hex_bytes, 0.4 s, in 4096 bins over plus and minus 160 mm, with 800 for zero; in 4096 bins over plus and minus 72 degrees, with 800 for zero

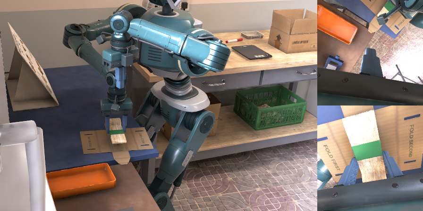R -112 839 1467, 0 100 0, -97 0 -24, 51. L -90 587 1322, 0 100 0, 76 0 65, 0. Base. Camera 888, 3 44 90, 100 -6 0

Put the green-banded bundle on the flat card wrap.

7E17DB91E8017FE80850180A8007F980A801686FEF800800800
